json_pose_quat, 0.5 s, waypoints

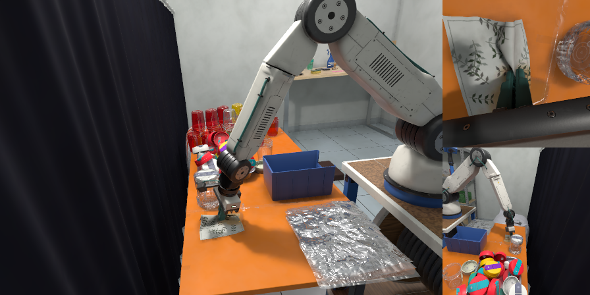R 822 -137 19, 22 -20 -95, 27 -93 26, 2. Camera 833 556 564, -4 -92 -39, -99 8 -8
{"arm": {"position": [0.822, -0.137, 0.019], "rotation": [0.117, 0.977, 0.147, 0.097], "gripper": 0.002}}

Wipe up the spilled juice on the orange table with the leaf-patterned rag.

{"arm": {"position": [0.788, -0.149, 0.018], "rotation": [0.149, 0.985, 0.039, 0.083]}}
